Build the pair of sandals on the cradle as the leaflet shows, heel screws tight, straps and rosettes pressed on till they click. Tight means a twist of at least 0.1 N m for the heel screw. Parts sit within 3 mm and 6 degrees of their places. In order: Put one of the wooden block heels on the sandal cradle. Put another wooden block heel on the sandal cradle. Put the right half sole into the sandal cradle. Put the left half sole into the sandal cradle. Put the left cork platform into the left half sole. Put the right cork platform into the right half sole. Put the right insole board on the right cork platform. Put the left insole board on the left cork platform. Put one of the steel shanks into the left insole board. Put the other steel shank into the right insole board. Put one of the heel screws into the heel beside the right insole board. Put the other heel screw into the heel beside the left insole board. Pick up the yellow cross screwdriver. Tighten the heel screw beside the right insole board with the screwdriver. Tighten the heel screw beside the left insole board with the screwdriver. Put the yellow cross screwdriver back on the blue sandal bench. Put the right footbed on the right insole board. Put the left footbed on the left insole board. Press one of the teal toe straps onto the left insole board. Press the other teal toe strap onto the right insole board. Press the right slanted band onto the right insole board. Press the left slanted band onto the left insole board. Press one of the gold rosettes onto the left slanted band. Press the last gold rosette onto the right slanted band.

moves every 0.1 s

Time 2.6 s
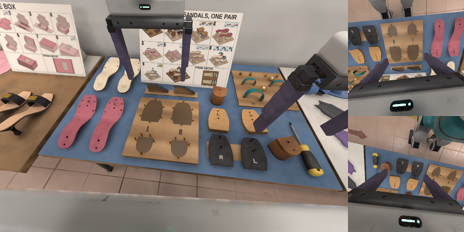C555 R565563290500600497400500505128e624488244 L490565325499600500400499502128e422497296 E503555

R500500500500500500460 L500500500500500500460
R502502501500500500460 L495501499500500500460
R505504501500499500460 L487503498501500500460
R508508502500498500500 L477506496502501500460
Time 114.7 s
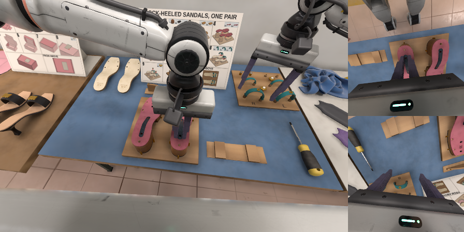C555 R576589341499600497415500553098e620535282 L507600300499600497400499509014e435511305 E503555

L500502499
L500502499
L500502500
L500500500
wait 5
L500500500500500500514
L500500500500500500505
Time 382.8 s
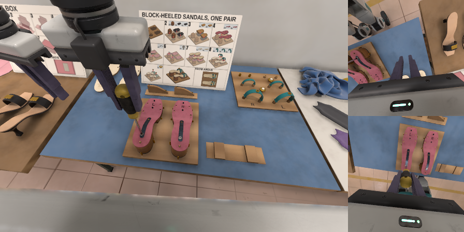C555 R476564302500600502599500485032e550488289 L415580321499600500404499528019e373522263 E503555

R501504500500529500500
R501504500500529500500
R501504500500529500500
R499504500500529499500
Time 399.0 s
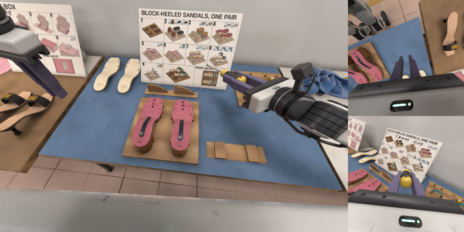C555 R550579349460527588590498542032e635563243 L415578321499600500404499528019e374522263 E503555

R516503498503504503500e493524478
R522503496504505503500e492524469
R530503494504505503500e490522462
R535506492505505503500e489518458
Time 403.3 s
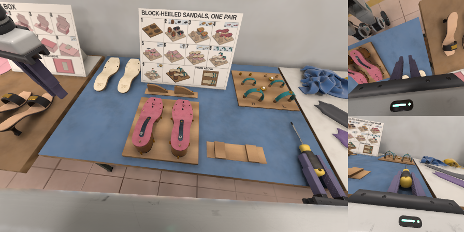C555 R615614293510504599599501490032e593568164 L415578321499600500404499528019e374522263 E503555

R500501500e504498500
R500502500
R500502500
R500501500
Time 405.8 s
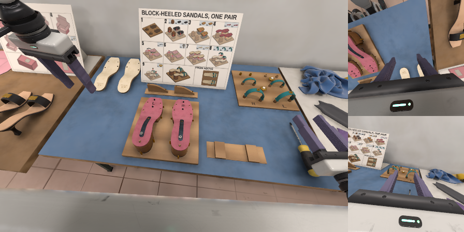C555 R608593320496504600600501503056e610573179 L423586337500600508403498522076e379521273 E503555

R476489544498487500500 L510509520504498499500
R475490542495489499500 L510509520504498499500
R474493541491491499500 L510509520504498499500
R472495539488493498500 L510509520503497499500e509498511
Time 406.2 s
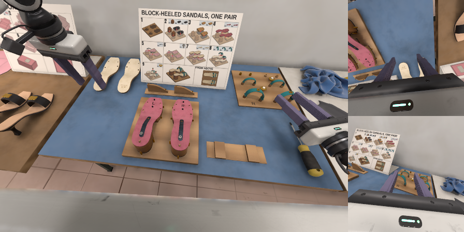C555 R597589339480511597598501520056e625574200 L427590346501599513402498519076e383522278 E503555

R471497536486495497500 L511509520503497499500
R472498532484497496500e516499557 L511509520504498499500
R477498526484498496500 L509509517503498499500
R481498521486499497500 L508508516503498500500
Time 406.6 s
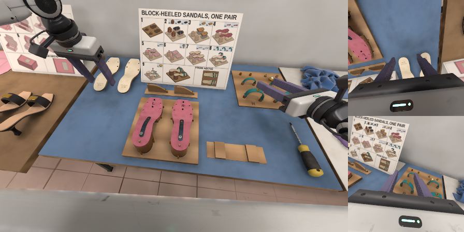C555 R585587353476533591597501525056e631574224 L432594354501599517401499515076e387522283 E503555

R483499517486499497500e508486548 L509507516503499500500
R486499514484499497500 L509508518503498499500
R490499508483500496500 L509509520503498499500
R492498500483500496500 L509509520504498499500
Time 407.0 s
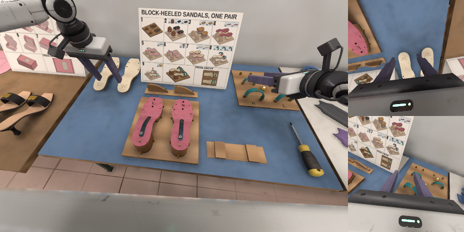C555 R580586358478555581597501525056e632570244 L436597362501598521401499513076e392524288 E503555

R496497494483500496500 L509510519504498499500
R500497489483501496500 L509511518503498499500e512502510
R502497487483501496500 L508514517503498500500
R504497486483501496500 L506516515
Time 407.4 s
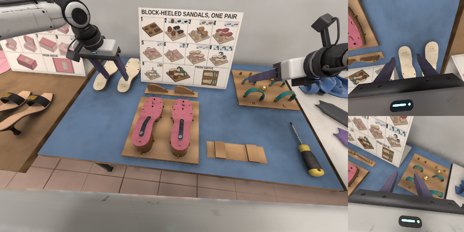C555 R579585354483575564597501524056e629566258 L439602371501597525400499509076e397525293 E503555

R503496486484501496500 L504517512502499500500
R502497487486501497500 L503516509
R502497490489501497500 L501514505
R502498493492501498500 L501510503
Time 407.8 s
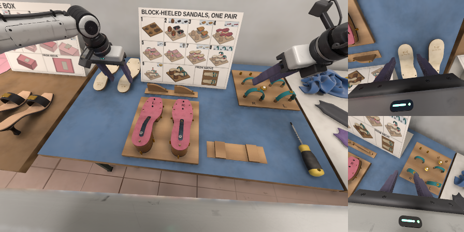C555 R580583348488587548597501522056e626562267 L441609375501596527400499509076e400529295 E503555

R501499496495501499500 L500507502
R500500498
hold
hold
hold
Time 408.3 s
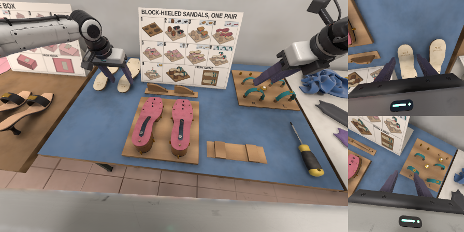C555 R581583347490589544598501521056e625562269 L441611375501596527400499509076e400530296 E503555

hold
L500501500
L500502501
L500504501
L501505501
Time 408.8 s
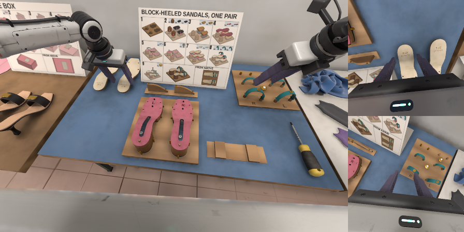C555 R581583347490589544598501521056e625562269 L441612375501596527400499509076e400530296 E503555

L501506501
L500506502
L499505502
L500505501
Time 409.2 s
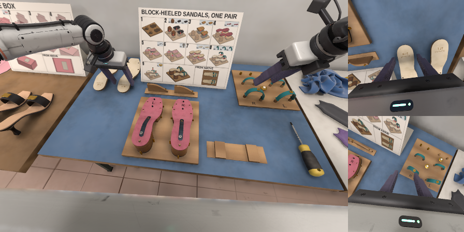C555 R581583347490589544598501521056e625562269 L441614376501596527400499509076e401531297 E503555

L501505501
L500504501
L500503501
hold
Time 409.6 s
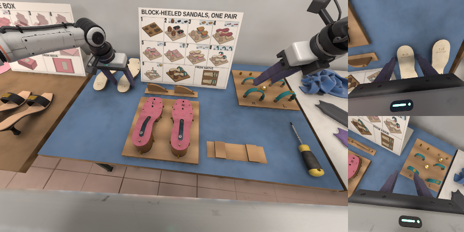C555 R581583347490589544598501521056e625562269 L441616377501596527400499509076e401532297 E503555

L500500500
hold
hold
L500500500500500500492
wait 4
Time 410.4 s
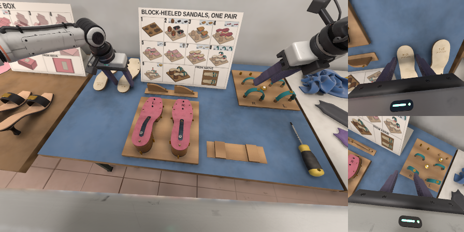C555 R581583347490589544598501521056e625562269 L441616377501596527400499509068e401532297 E503555

L500500500500500500492
hold
L500500500500500500492
hold
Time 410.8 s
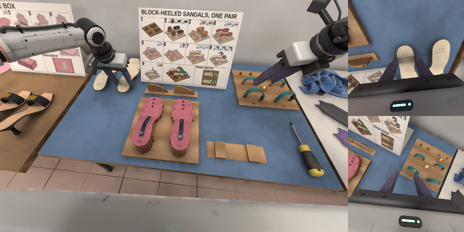C555 R581583347490589544598501521056e625562269 L441616377501596527400499509057e401532297 E503555

hold
hold
L500500500500500500492
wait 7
L500493499
L500484497
L500474496e496486497
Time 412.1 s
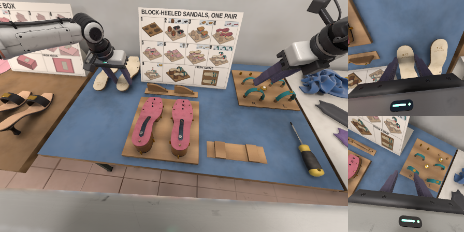C555 R581583347490589544598501521056e625562269 L441612376501596527400499509057e401531296 E503555

L500468493499500500500
L500466484498500500500
L500469475496500500500
L499474466495500500500
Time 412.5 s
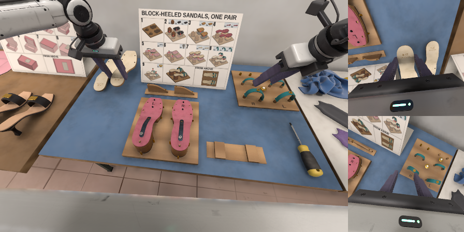C555 R581584347490589544598501521056e625562268 L441598367501597523400499509057e397525293 E503555

L500481459493500501500e486487486
L501485456492500501500
L501485456492500501500
L501486456492500501500
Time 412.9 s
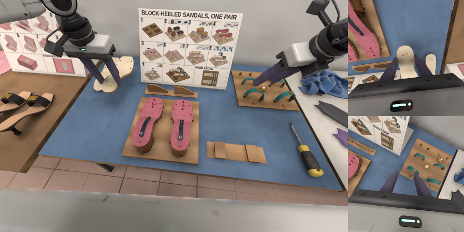C555 R581583347490589544598501521056e625562269 L441591348500599514400499509057e391520287 E503555

L503486456492500500500e491492488
L508487457492500500500
L514489458493500501500
L521491462495500501500
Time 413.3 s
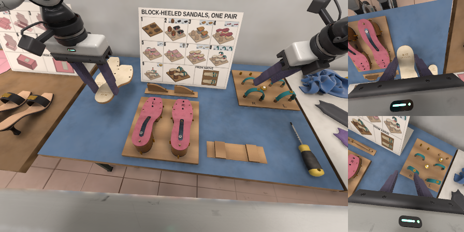C555 R581583347490589544598501521056e625562269 L446585330499600504400499509057e388517282 E503555

L527493465495500500500
L532495471e513490510
R500500500 L536497476498500500500
L539498480
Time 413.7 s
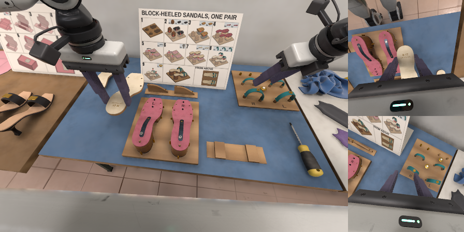C555 R581583347490589544598501521056e625562269 L461584318498600500400498508057e393514287 E503555

L541500482
L542500483e529490517
L542500483
L541500483
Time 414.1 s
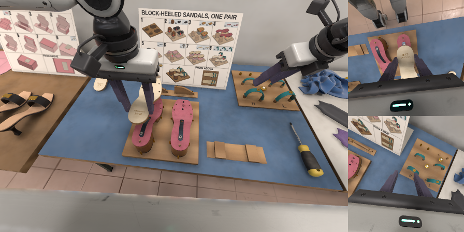C555 R581583347490589544598501521056e625562269 L479583311498600500400498508057e406509295 E503555

L542500483
L542500483
L541501483e537492510
L539505484
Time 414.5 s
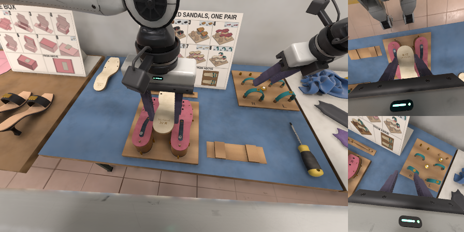C555 R581583347490589544598501521056e625562269 L497584303498600500400498508057e422506301 E503555

L536510485
L526518490
L514523495
L505522498
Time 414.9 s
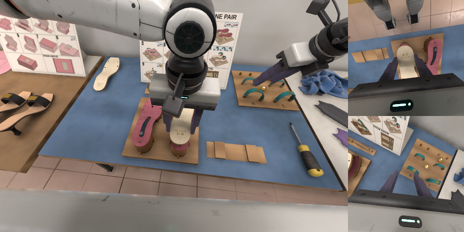C555 R581583347490589544598501521056e625562269 L507592300499600500400499508057e434509304 E503555

L501516499
L500509500
hold
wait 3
L499500500
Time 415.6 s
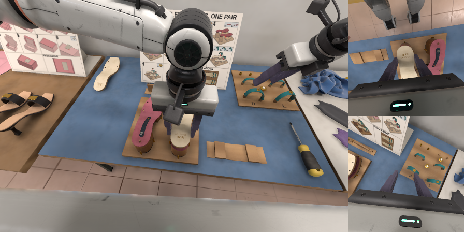C555 R581583347490589544598501521056e625562269 L507595300499600500400499509057e434511305 E503555

L499501501
L499502501
L500503501
L500504500500501500500
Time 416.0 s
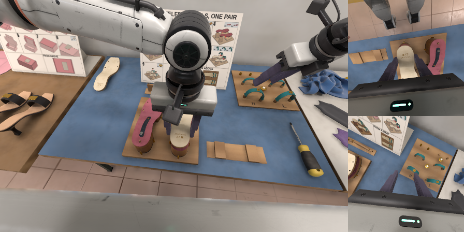C555 R581583347490589544598501521056e625562269 L507596300499600500400499509057e434511305 E503555

L500504500
L499503500e501497499
L499502500501500500500
L500501500
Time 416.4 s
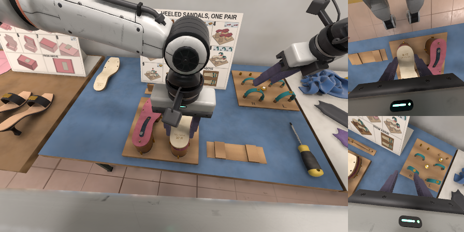C555 R581583347490589544598501521056e625562269 L506598300499600500400499509057e434511305 E503555

hold
hold
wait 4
L500501500
hold
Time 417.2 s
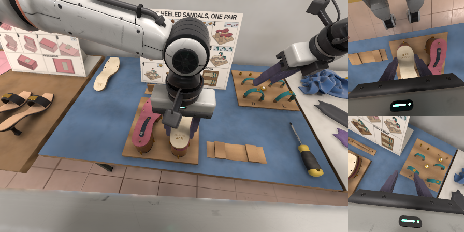C555 R581583347490589544598501521056e625562269 L506598300499600501400499509057e435511305 E503555

L500501500
L500501500
L500503500
L500504500
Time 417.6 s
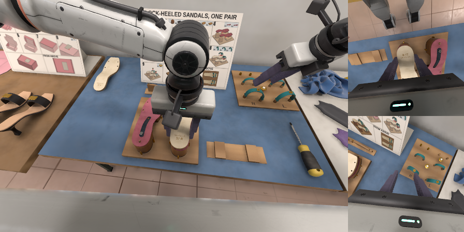C555 R581583347490589544598501521056e625562269 L506599300499600501400499509057e435511305 E503555

L500503500
L500505500
L500506500500500500500
L500500500
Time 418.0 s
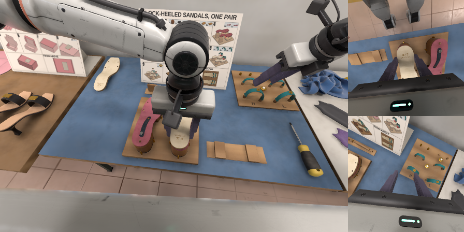C555 R581583347490589544598501521056e625562269 L507599300499600500400499509057e435512306 E503555

hold
hold
hold
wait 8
L501500500501499500500
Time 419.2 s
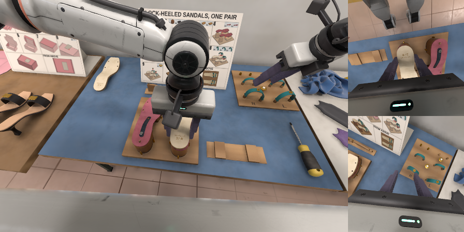C555 R581583347490589544598501521056e625562269 L507599300499600500400499509057e435512305 E503555

L501500499
hold
L501501500
L501502500
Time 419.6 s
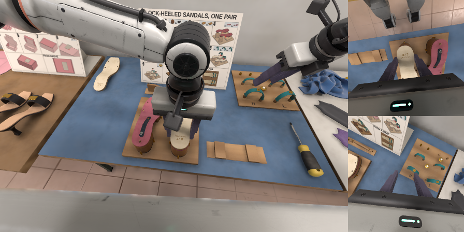C555 R581583347490589544598501521056e625562269 L507599300499600501400499508057e435511305 E503555

L500502500
L500503500
L500503500
L500503499
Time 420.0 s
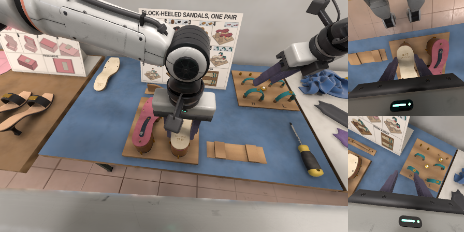C555 R581583347490589544598501521056e625562269 L507600300499600502400499508057e435512305 E503555

L500504500
L500504500
L500500500500500500500
hold
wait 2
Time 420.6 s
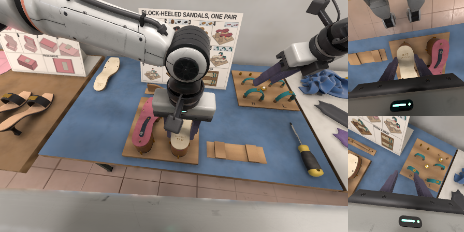C555 R581583347490589544598501521056e625562269 L507600300499600502400499508057e435512305 E503555

hold
hold
hold
hold
hold
hold
hold
L500500500500500500519
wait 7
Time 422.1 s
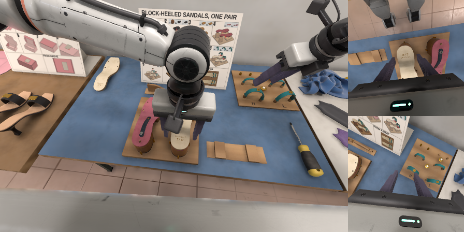C555 R581583347490589544598501521056e625562269 L507600300499600502400499508076e435512305 E503555

L500492500
L500483500
L498473501
L493467503
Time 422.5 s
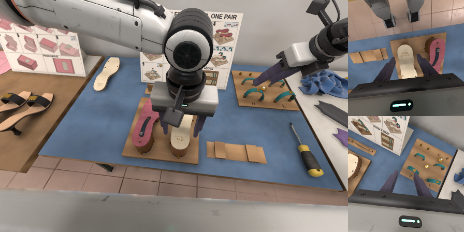C555 R581583347490589544598501521056e625562269 L507593300499600502400499508076e434509304 E503555

L481471510
L469480516
L461490519e462500490
L458497521
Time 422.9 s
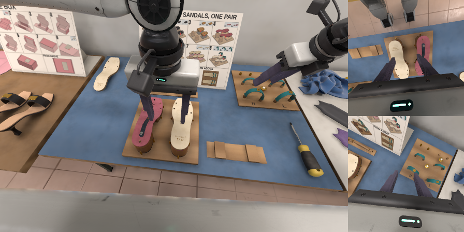C555 R581583347490589544598501521056e625562269 L495584306500600502400499508076e421506300 E503555

L458500521
L458500521
L457500522e467506485
L457500522
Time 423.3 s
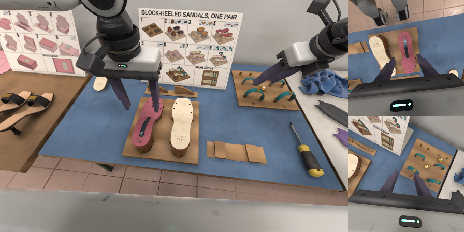C555 R581583347490589544598501521056e625562269 L476584315500600502400499509076e405510294 E503555

L457499522
L458500522
L458501523
L459501525
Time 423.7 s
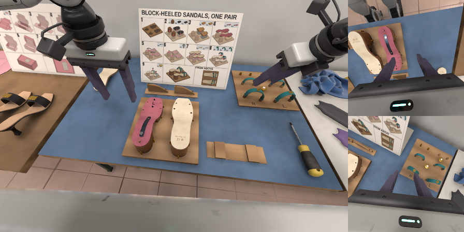C555 R581583347490589544598501521056e625562269 L457584324500600502400500509076e393514287 E503555

L460503527502500501500e485505487
L462505528503500500500
L464506530504500500500
L465509532504500500500
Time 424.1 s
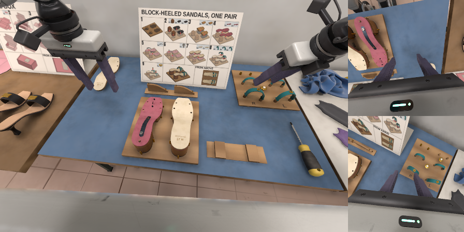C555 R581583347490589544598501521056e625562269 L440585336500600505400500509076e387517282 E503555

L468511534505500500500
L470512535506500500500
L472513536507500500500e499505501
L474515538507500500500
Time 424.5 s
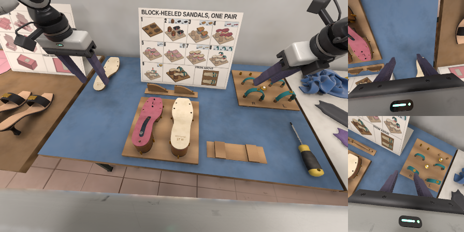C555 R581583347490589544598501521056e625562269 L426591351501599512400499509076e385521281 E503555

L475515540507500500500
L476516539508500499500
L478519538508500499500
L481523535507500500500
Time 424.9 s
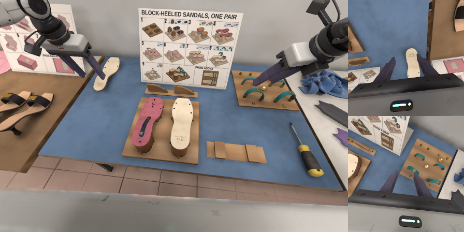C555 R581583347490589544598501521056e625562269 L415599368502598522400500509076e387526284 E503555

L489525527505500500500
L495526519
L499522512e508507508
L500516507
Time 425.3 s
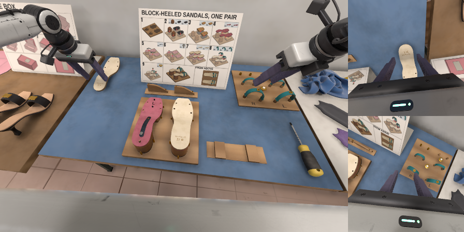C555 R581583347490589544598501521056e625562269 L411610377502597526400499509076e391531289 E503555

L501508503
hold
hold
L500500500
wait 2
L500501500
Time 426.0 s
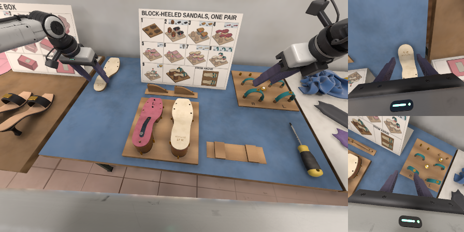C555 R581584347490589544598501521056e625562268 L411612378502596526400499509076e391532289 E503555

L500503501
L500505501
L500506501
L500506502
